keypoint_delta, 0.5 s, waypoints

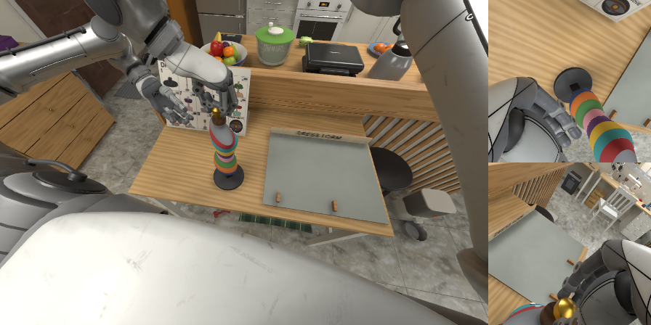R -66 276 321, -2 100 3, 99 3 -14, 20, tips 15 31 135, 26 68 136, 6 68 136, -11 44 71. L -178 355 386, 78 10 -62, 6 -99 -9, 27, tips 14 -24 135, 25 -68 137, 7 -66 137, -11 -43 72. Base. Camera 655, 0 86 51, 100 0 0

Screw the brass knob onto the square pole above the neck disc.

R496502500533500515481499484t503515496i498492497m501495498r500500500 L500500499500495500499504501t500500500i500500500m500500500r500500500 B500500500
